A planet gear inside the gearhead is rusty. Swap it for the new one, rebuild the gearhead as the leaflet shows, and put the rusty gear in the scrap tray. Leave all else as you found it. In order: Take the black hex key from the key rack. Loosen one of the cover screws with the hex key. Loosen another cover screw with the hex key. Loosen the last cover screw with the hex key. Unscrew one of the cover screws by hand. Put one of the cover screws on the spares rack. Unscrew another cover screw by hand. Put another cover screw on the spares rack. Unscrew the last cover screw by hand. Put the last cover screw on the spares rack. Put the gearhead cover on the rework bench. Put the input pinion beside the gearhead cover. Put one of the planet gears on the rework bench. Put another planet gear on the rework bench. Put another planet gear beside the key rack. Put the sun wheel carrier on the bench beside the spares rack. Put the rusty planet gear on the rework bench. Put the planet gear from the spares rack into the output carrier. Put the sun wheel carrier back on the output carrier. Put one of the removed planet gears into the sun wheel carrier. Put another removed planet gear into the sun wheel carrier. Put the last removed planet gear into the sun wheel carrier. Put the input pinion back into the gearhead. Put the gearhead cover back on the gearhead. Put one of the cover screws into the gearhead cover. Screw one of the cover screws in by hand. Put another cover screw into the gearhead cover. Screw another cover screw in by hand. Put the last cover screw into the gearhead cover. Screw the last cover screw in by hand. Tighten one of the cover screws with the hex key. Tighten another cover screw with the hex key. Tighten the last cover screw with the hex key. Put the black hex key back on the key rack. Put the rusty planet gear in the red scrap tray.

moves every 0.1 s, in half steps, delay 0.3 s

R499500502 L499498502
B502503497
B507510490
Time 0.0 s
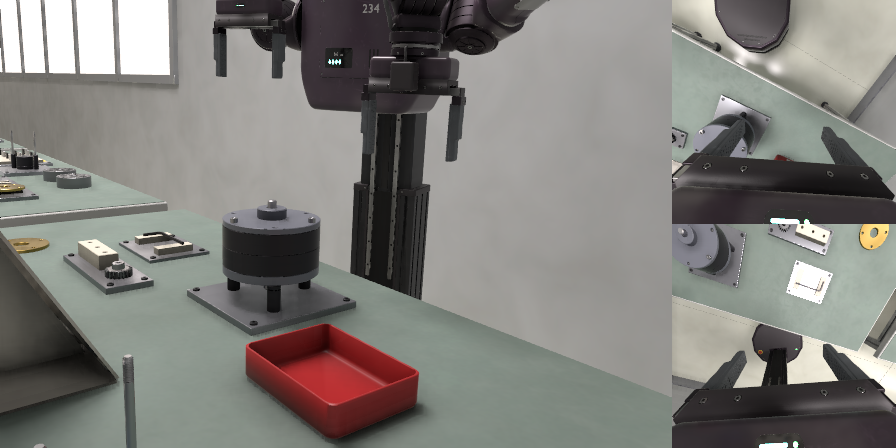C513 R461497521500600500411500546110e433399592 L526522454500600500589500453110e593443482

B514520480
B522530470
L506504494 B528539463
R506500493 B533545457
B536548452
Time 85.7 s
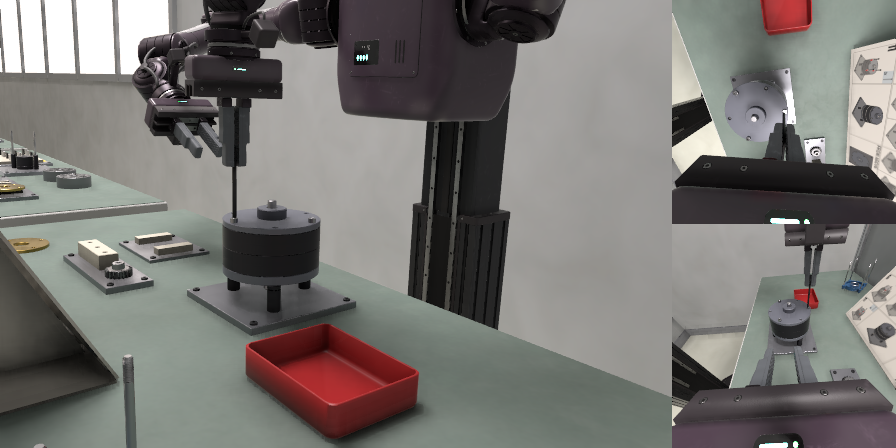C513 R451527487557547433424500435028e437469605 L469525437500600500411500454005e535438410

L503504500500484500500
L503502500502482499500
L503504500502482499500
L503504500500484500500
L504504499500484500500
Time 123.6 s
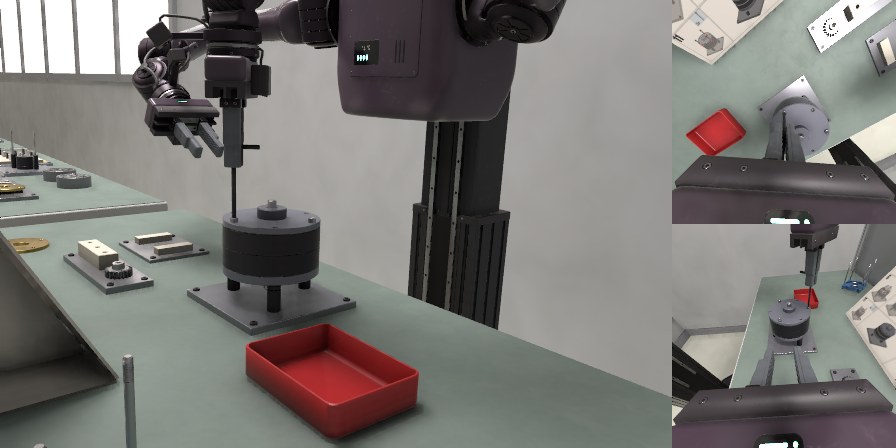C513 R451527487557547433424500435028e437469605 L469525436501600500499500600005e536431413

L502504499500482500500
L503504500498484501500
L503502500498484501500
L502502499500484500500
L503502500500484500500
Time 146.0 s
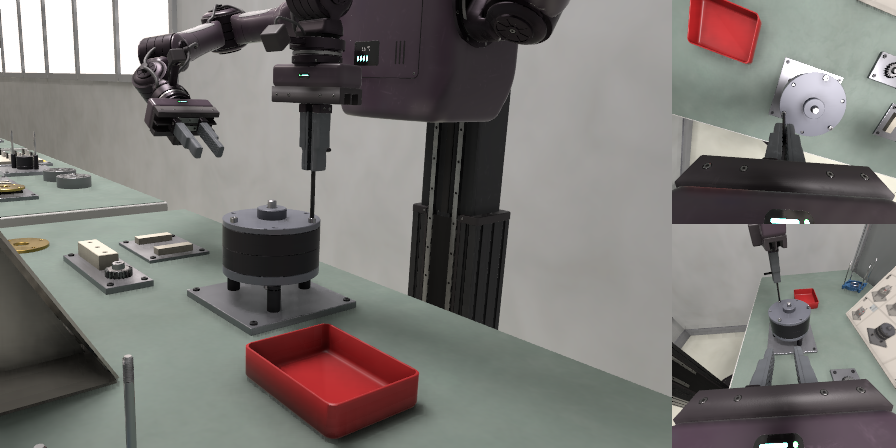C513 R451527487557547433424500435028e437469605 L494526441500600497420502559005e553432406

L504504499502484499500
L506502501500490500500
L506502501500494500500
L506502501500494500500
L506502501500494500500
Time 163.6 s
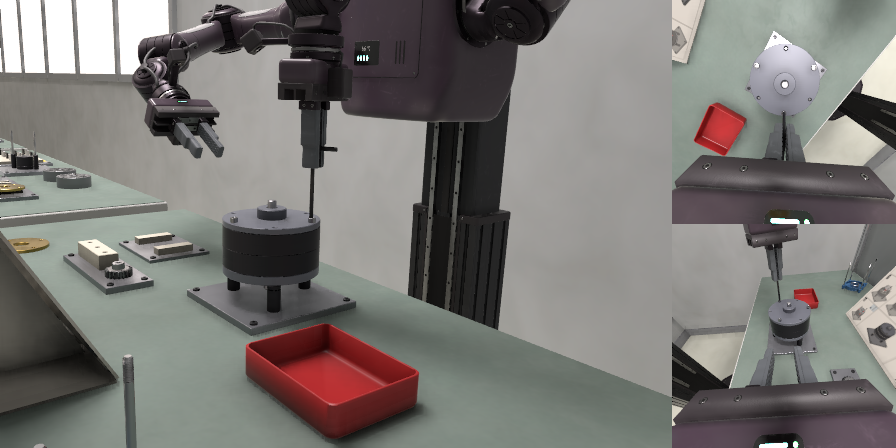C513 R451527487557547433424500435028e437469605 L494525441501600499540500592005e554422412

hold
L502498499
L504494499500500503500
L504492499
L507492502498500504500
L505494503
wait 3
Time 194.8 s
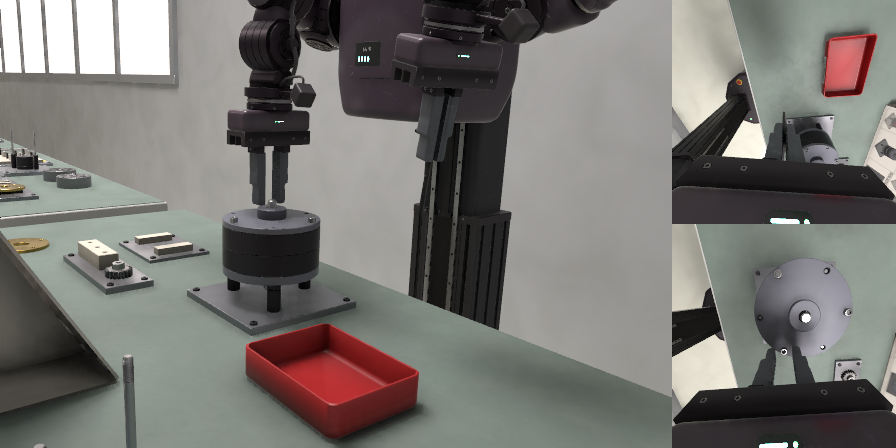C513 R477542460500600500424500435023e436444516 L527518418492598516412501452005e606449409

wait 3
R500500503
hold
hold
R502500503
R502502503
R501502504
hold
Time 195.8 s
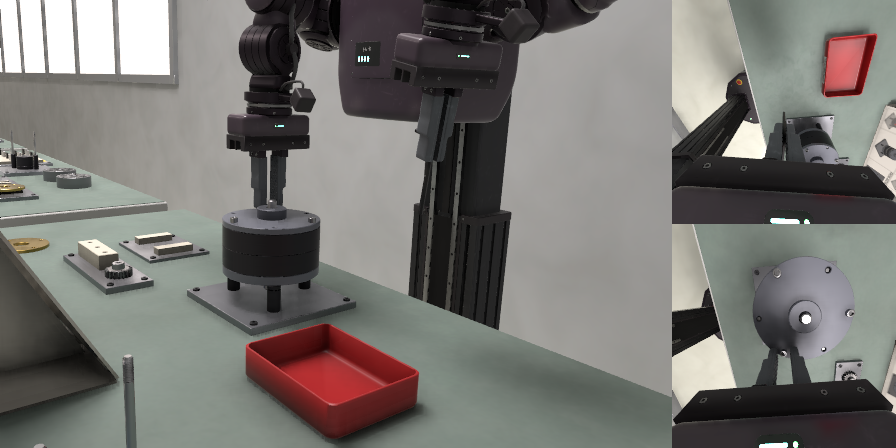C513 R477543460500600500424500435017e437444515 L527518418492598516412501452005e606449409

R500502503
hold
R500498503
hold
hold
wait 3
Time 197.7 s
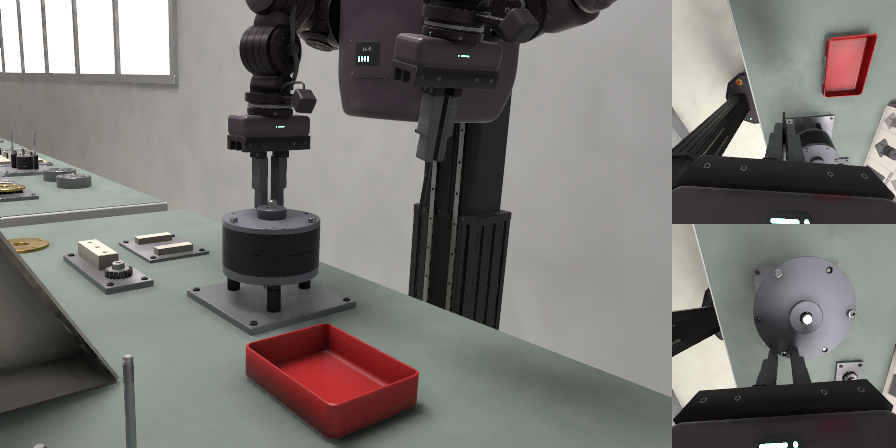C513 R478543460500600500424500435017e437445515 L527518418492598516412501452005e606449409

hold
hold
hold
hold
hold
R500498503499500498497
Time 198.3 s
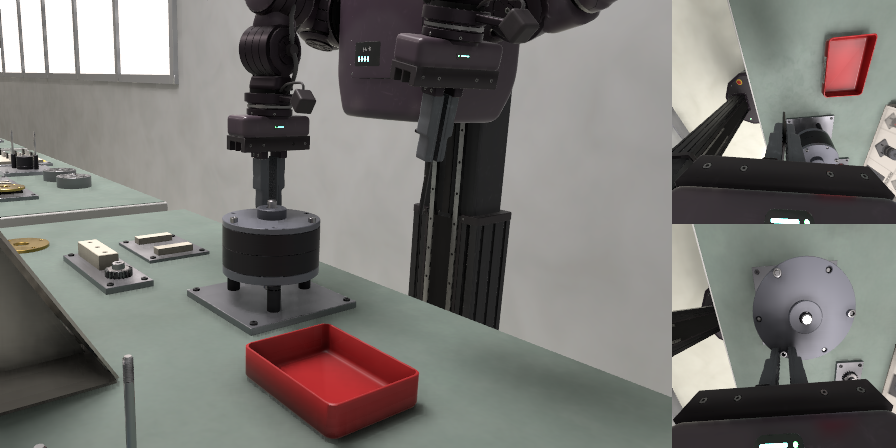C513 R477543460500600501424500435012e437445515 L527518418492598516412501452005e606449409

hold
hold
hold
hold
hold
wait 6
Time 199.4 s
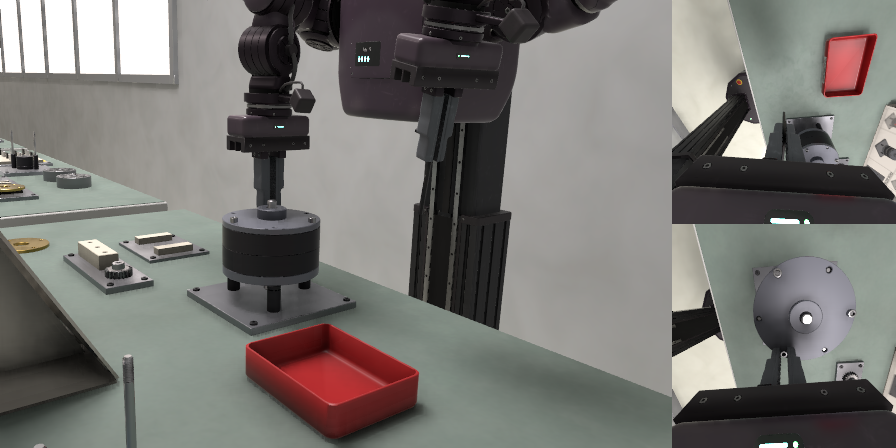C513 R477543460501600500424501435009e436445515 L527518418492598516412501452005e606449409

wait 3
R500498503498494501500
R500498503498480501500
R500498503500472500500
R500498503500470500500
R500498503500470500500
R501498504500470500500
R501498504498470501500
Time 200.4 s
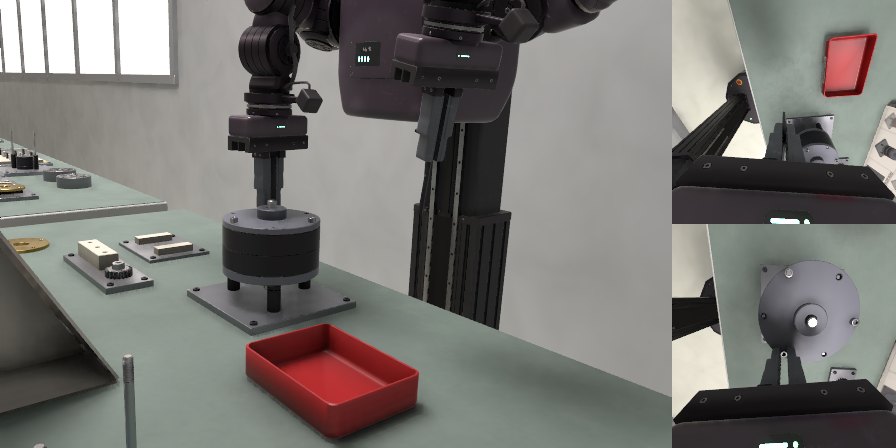C513 R477543460501600500435500424009e437444515 L527518418492598516412501452005e606449409

R501498504498470501500
R501498504500470500500
R501498504500470500500
R501498504500470500500
R501498504500468500500
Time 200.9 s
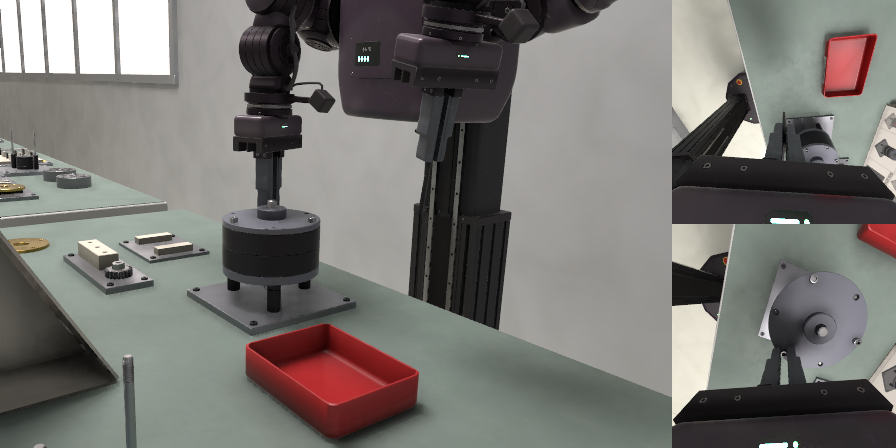C513 R477543460500600500460500409009e437442515 L527519418492598516412501452005e606449409

R502498503500470500500
R502498503500470500500
R502498503500470500500
R501498504500470500500
R501498504500470500500
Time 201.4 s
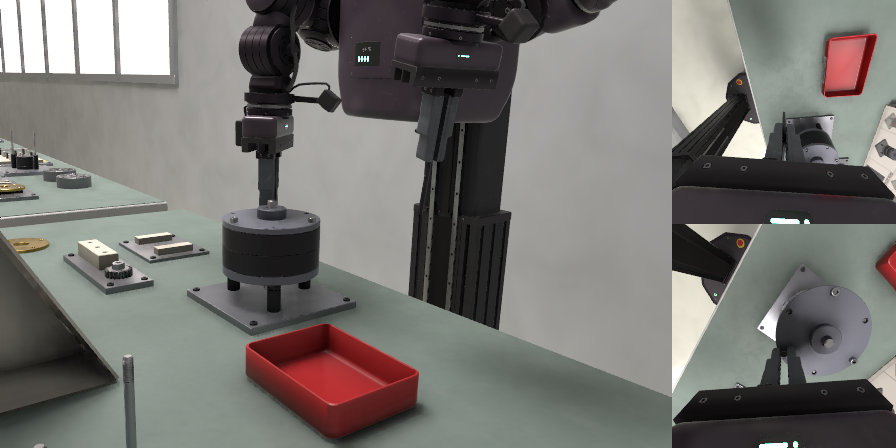C513 R477543460500600500488500401009e438441515 L527518418492598516412501452005e606449409

R501498504500470500500
R501498504500476500500
hold
hold
hold
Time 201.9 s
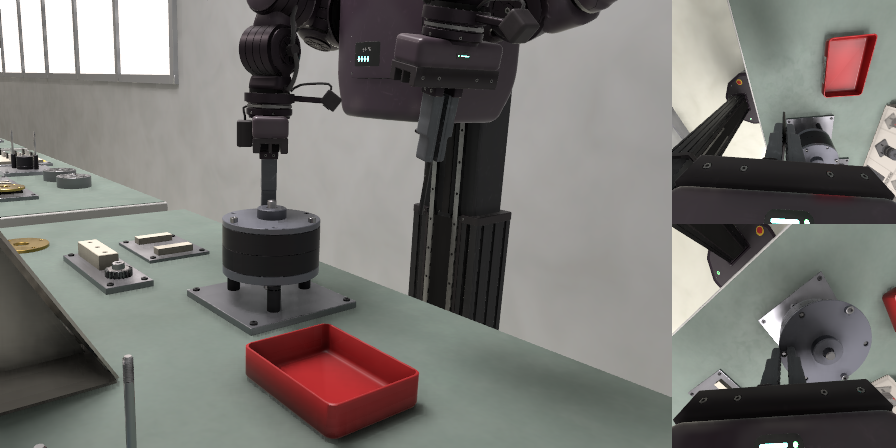C513 R477543460500600500514500401009e439439515 L527519418492598516412501452005e606449409

R501498504500484500500
R501498502500456500500
R501498502500436500500
R501498502500428500500
R501498502500428500500
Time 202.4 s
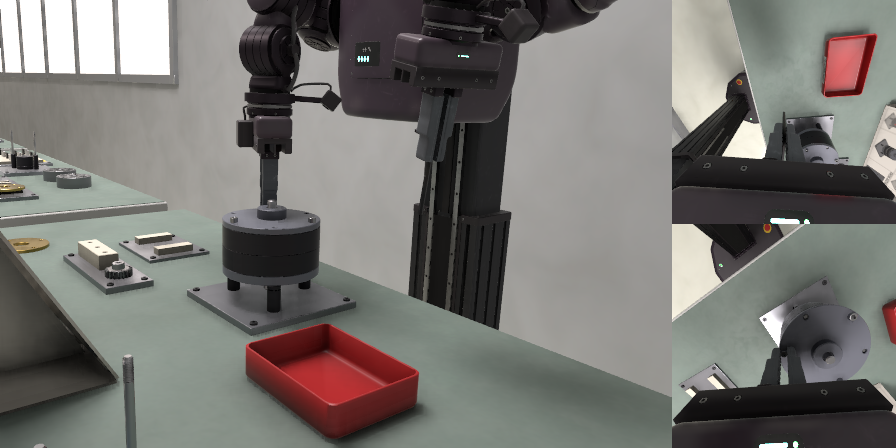C513 R477543460500600500528500404009e440438515 L527519418492598516412501452005e606449409

R501498502500428500500
R501498502499428498500
R501498504499428498500
R501498504500428500500
R501498504500428500500
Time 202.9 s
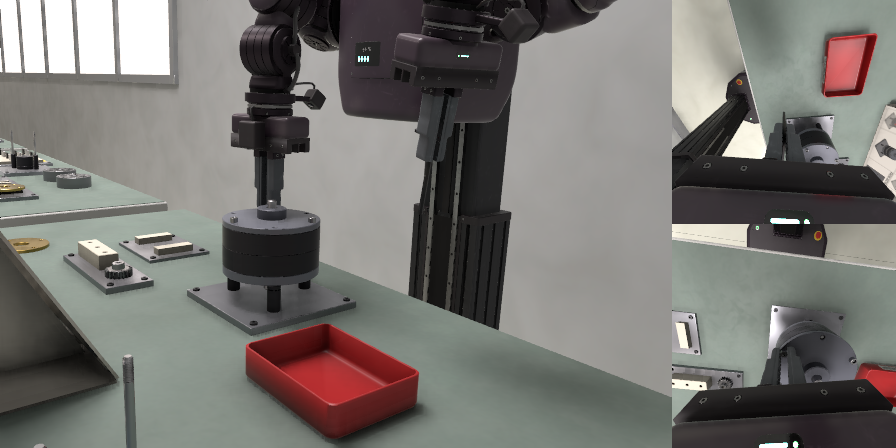C513 R477543460500600500578500438009e443434514 L527518418492598516412501452005e606449409

R501498504500428500500
R501498504500428500500
R501498504500428500500
R501498504500428500500
R502498503499428498500
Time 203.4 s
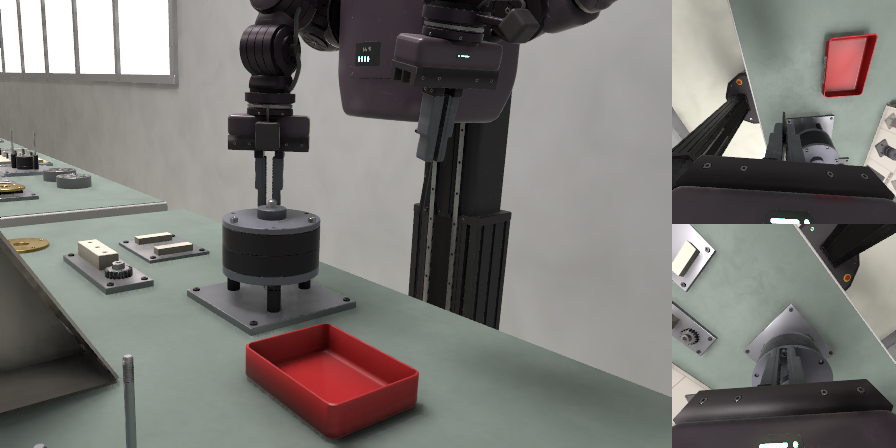C513 R477543460500600501600500509009e446430513 L527519418492598516412501452005e606449409

R502498503499428498500
R501498504498428501500
R500498503498428501500
R500498503500428500500
R500498503500428500500
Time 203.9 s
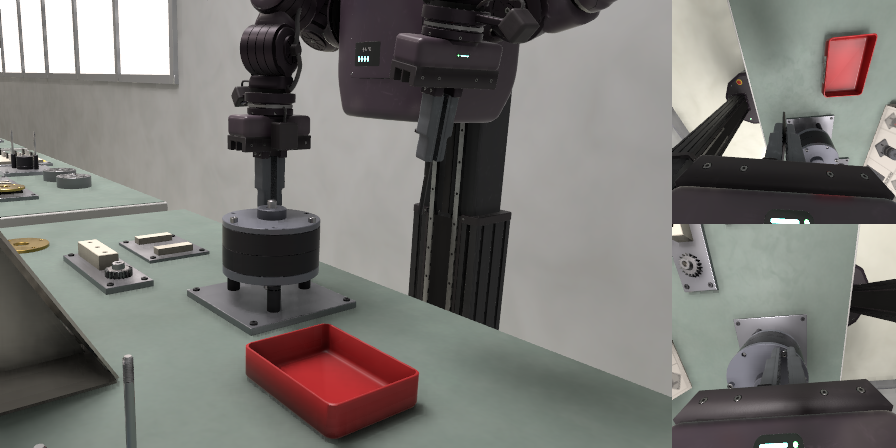C513 R478543460501600500571499570009e451425513 L527518418492598516412501452005e606449409

R500498503500428500500
R500498503500428500500
R500498503500428500500
R500498503500428500500
R500498503500446500500
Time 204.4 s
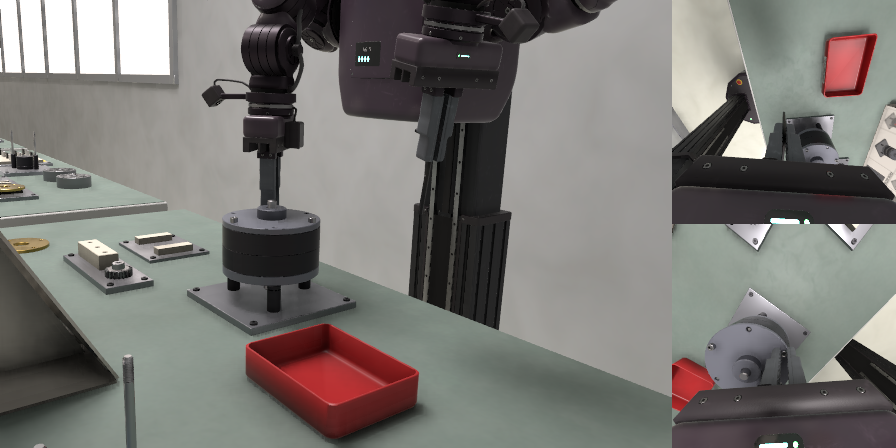C513 R478543460500600500516500599009e456421512 L527518418492598516412501452005e606449409

R500498503500474500500
hold
hold
R500498503500500500500
hold
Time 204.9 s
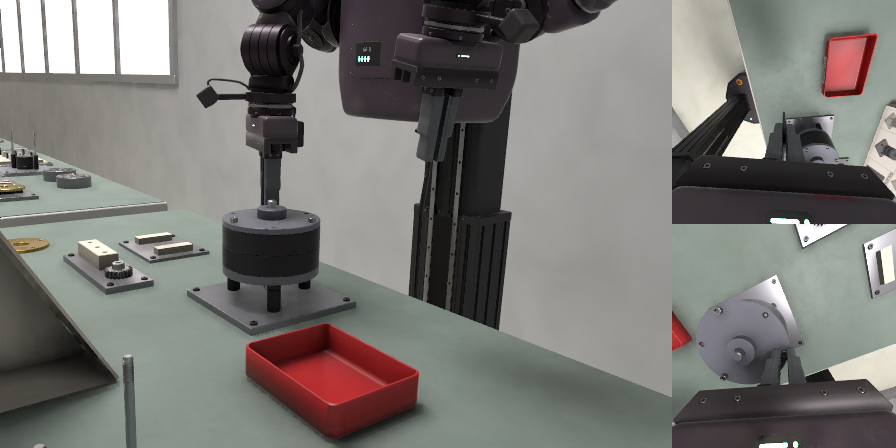C513 R478543460501600501464500593009e461418512 L527518418492598516412501452005e606449409

hold
R500496503
hold
R500498503
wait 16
R500498503500500500507
hold
hold
hold
hold
hold
hold
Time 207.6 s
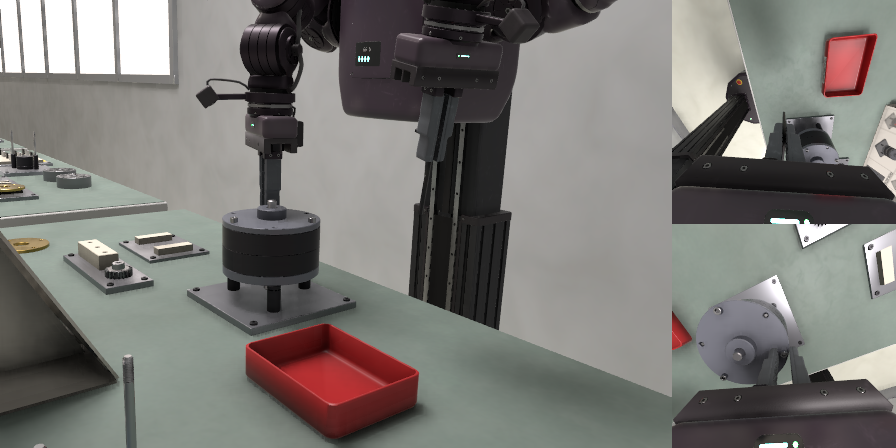C513 R478543460501600501464499593016e461418512 L527518418492598516412501452005e606449409

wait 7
R501500504500506500500
R500500503500528500500
R500498503500550500500
R500498503500560500500
R500498503498560501500
R500500503498560501500
R501500502500560500500
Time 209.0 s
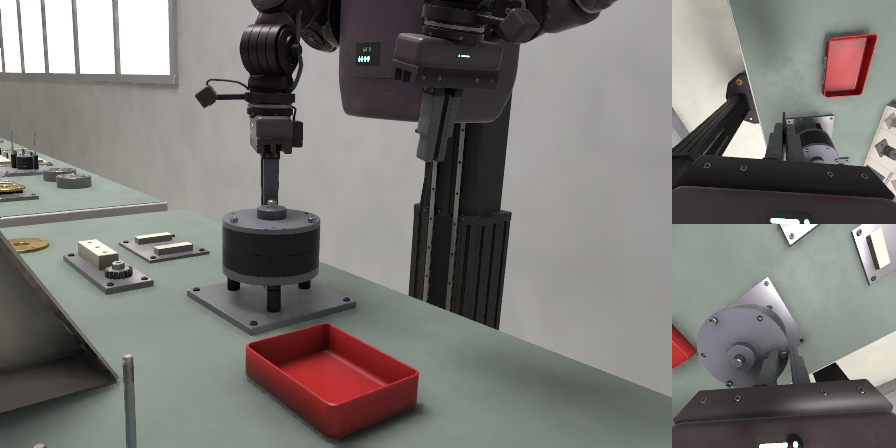C513 R478543460501600501484499599016e458419512 L527518418492598516412501452005e606449409

R501500502500560500500
R501498502500560500500
R500498503500562500500
R500498503500562500500
R500500503500560500500
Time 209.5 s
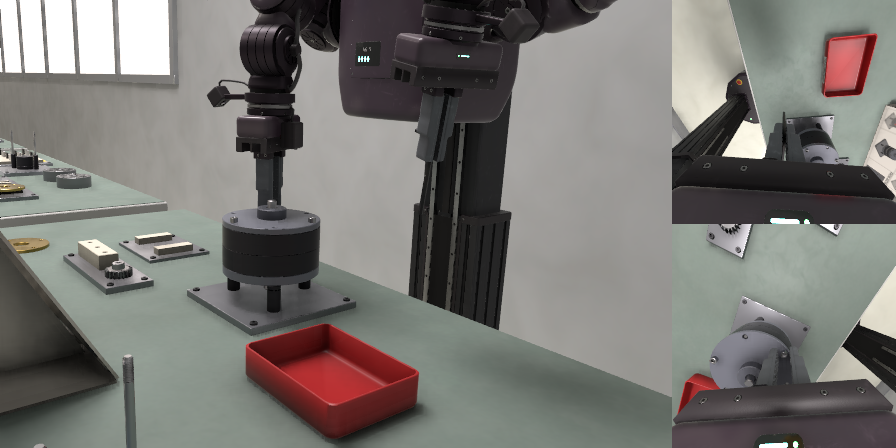C513 R478543460501600500540499591016e453423513 L527518418492598516412501452005e606449409

R500498503500560500500
R501498504500560500500
R501498504498560501500
R501500504500560500500
R501500502500560500500
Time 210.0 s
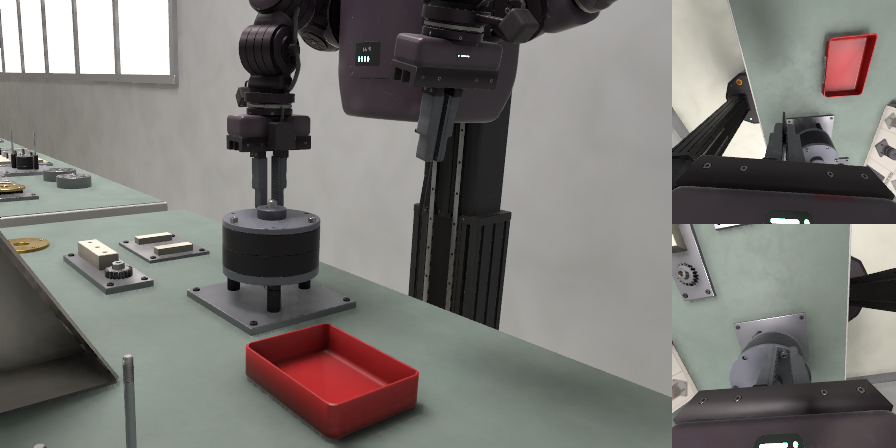C513 R477543460501600500584499554016e447428514 L527518418492598516412501452005e606449409

R501500502500560500500
R500498503500560500500
R500498503500560500500
R500498503500560500500
R500500503500560500500
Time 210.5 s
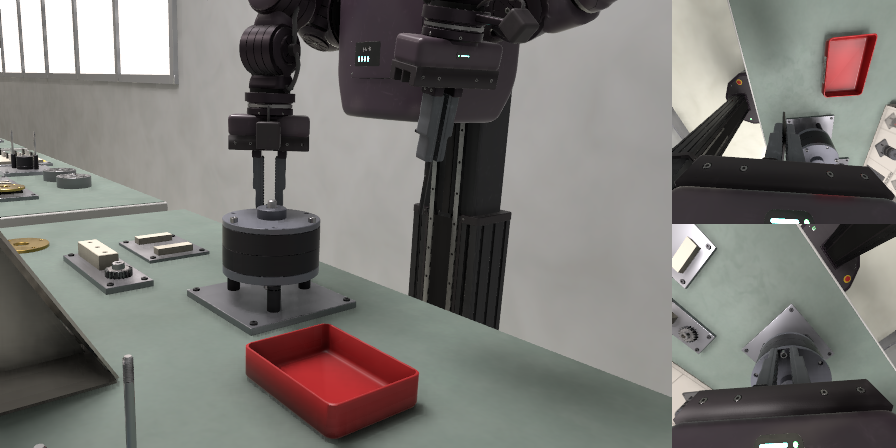C513 R478543460501600499600499499016e443433514 L527518418492598516412501452005e606449409

R500500503500560500500
R501500504500560500500
R501498502500560500500
R500498503501562502500
R500498503501562502500
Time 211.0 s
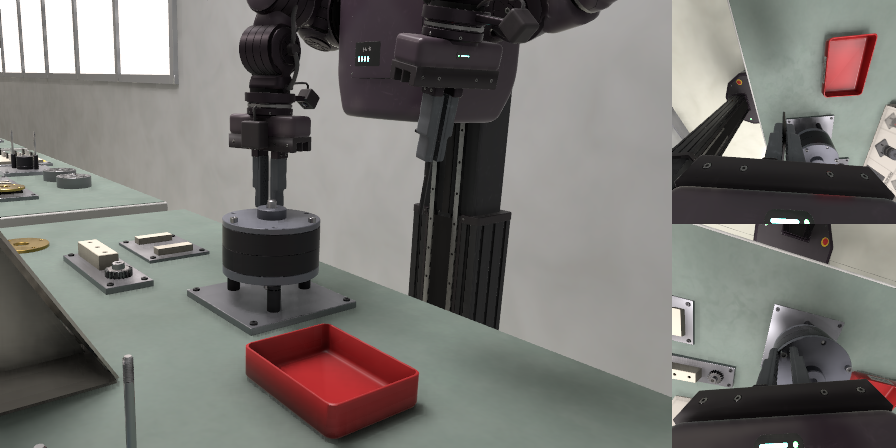C513 R477543460501600499583499444016e440438515 L527518418492598516412501452005e606449409

R501500504500554500500
R501500504500532500500
hold
hold
hold
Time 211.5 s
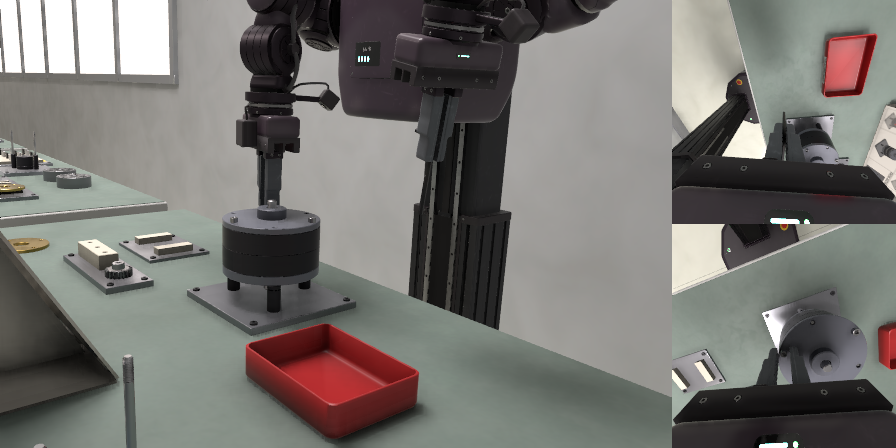C513 R477543460500600500540500408016e437443515 L527519418492598516412501452005e606449409

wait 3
R501498502498500501495
hold
R501498504500500500495
hold
R500500503500500500497
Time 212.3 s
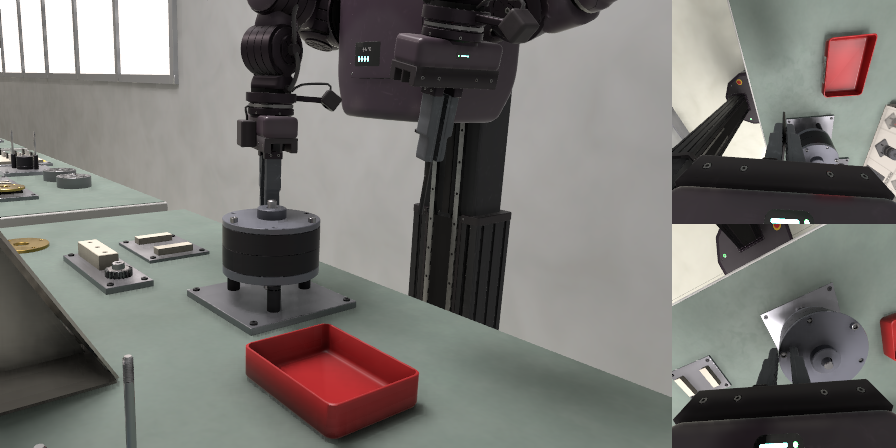C513 R477543460500600500536500407016e437443515 L527518418492598516412501452005e606449409

hold
hold
hold
hold
hold
hold
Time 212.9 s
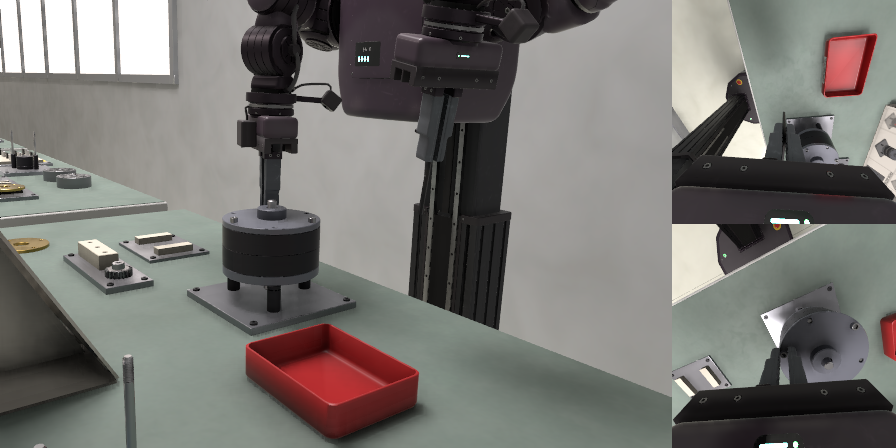C513 R477543460500600500536500407010e437444515 L527518418492598516412501452005e606449409

R500498503499500498497
hold
hold
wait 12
R502498503500492500500
R502498503500464500500
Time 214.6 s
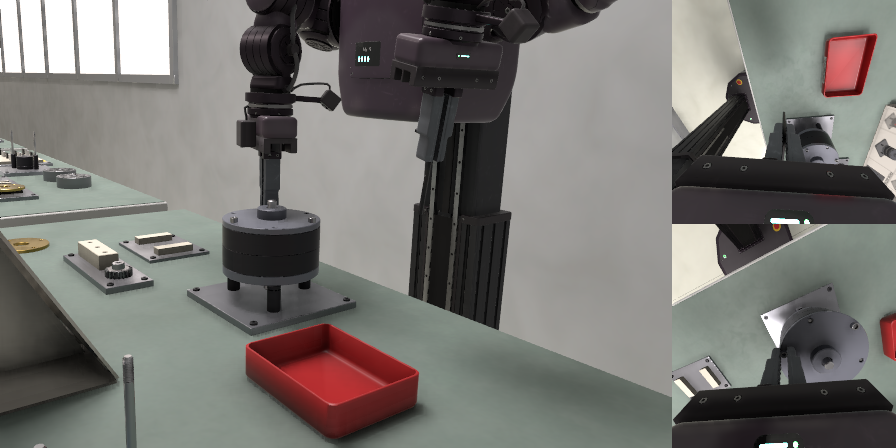C513 R477543460500600500536499407009e437444515 L527518418492598516412501452005e606449409

R501498502498436501500
R501498502498422501500
R501498502500422500500
R502498503500422500500
R502498503499422498500
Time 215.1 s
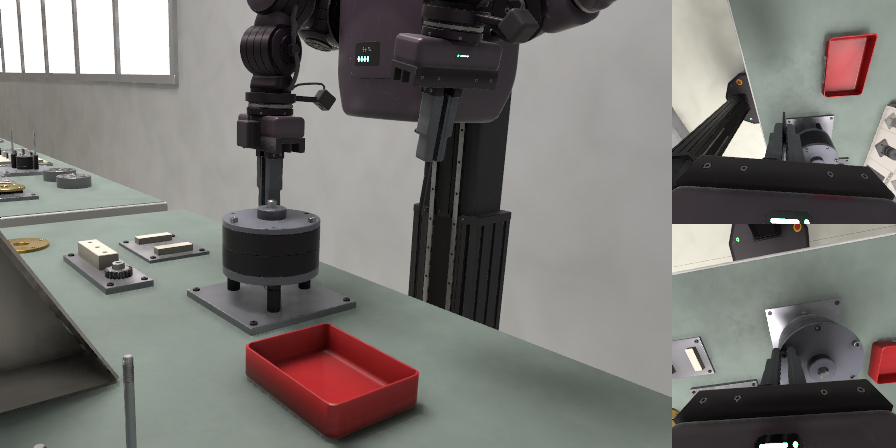C513 R477543460500600499565500424009e438442515 L527518418492598516412501452005e606449409

R502498503499422498500
R501498504500422500500
R500498503500422500500
R500498503500422500500
R500498503497422500500
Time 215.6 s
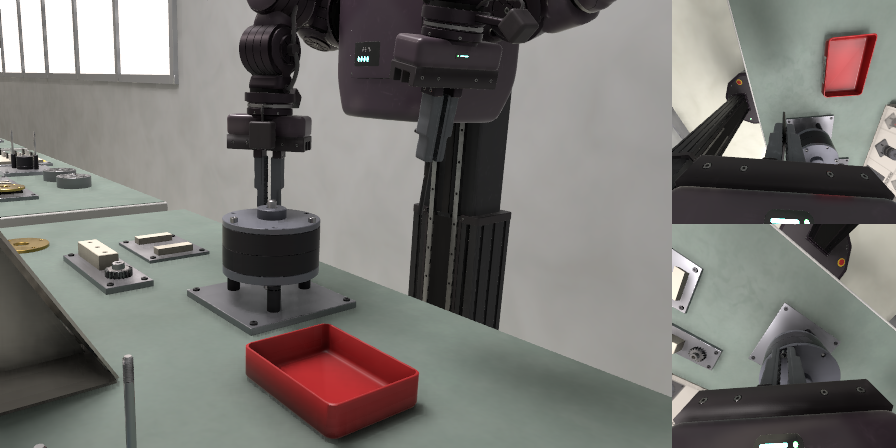C513 R477543460501600500599499488009e440437515 L527519418492598516412501452005e606449409

R500498503499422498500
R502498503500422500500
R502498503500422500500
R502498503500422500500
R501498504500422500500
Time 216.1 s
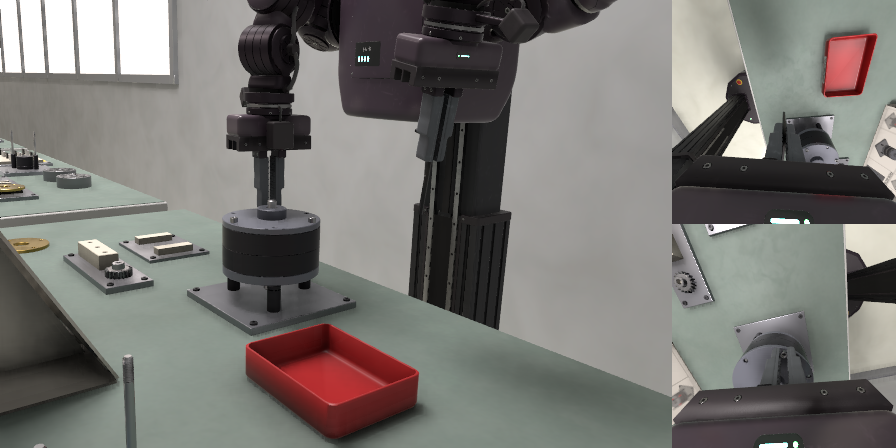C513 R478543460501600500581499559009e443432514 L527518418492598516412501452005e606449409

R501498504500422500500
R501498504500422500500
R501498504499422498500
R500498503499422498500
R500498503500428500500
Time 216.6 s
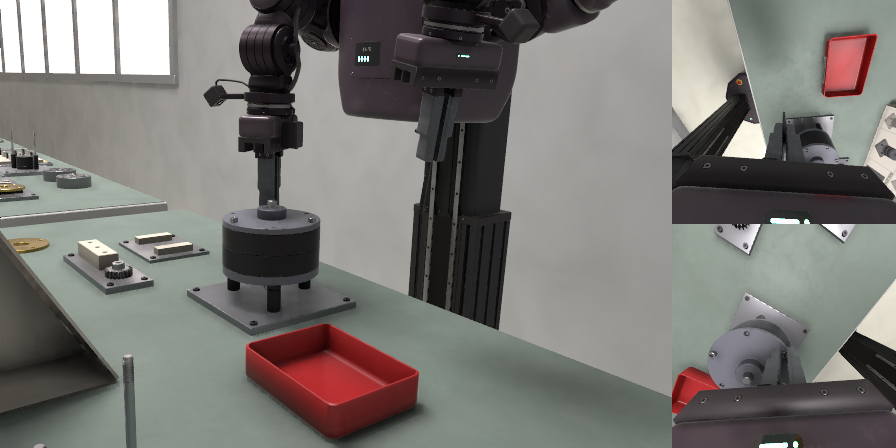C513 R478543460501600501519499598009e448427513 L527519418492598516412501452005e606449409

R500498503500458500500
hold
hold
R500498503500500500500
hold
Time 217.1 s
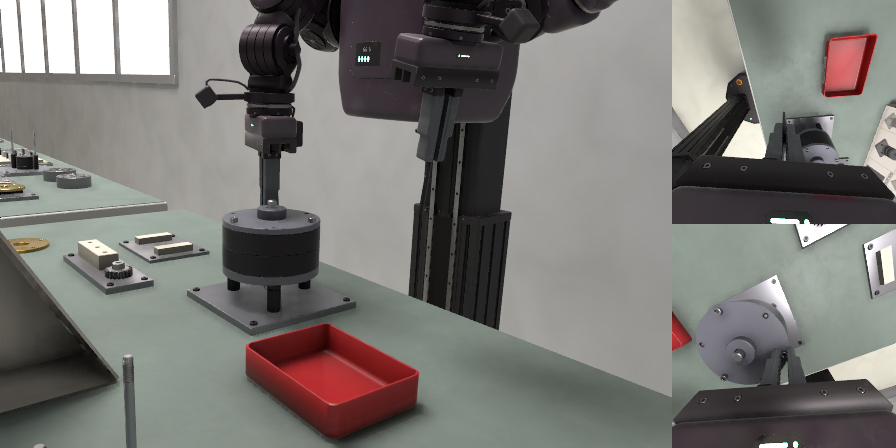C513 R478543460501600501464499593009e453423513 L527518418492598516412501452005e606449409

hold
hold
R500496503
hold
R500498503
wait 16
R500498503500500500508
hold
hold
hold
hold
hold
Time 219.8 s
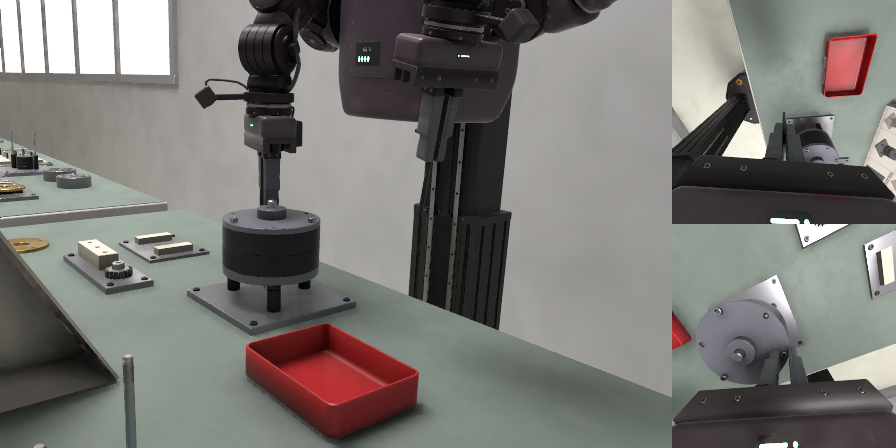C513 R478543460501600501464499593017e453423513 L527518418492598516412501452005e606449409

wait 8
R501500504500512500500
R501500504500536500500
R501498502500554500500
R501498502500560500500
R500500503500560500500
R500498503498560501500
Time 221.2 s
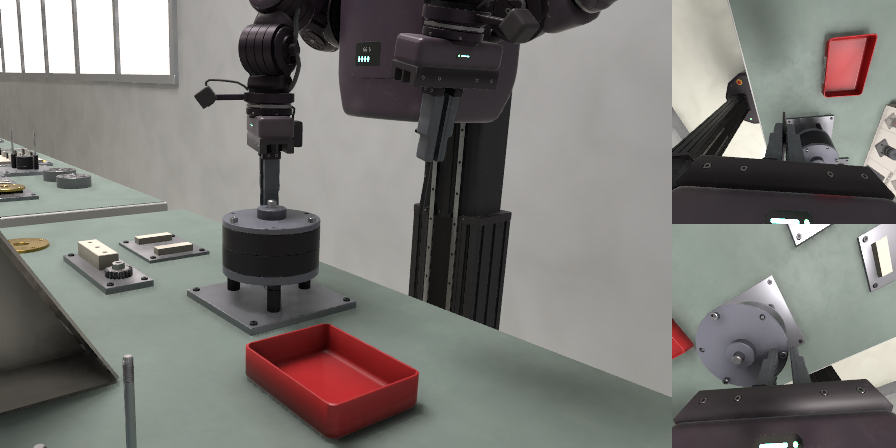C513 R478543460501600501471499596017e452424513 L527518418492598516412501452005e606449409

R501498504498560501500
R501498504500562500500
R501500502500562500500
R501500502500560500500
R501500504500560500500
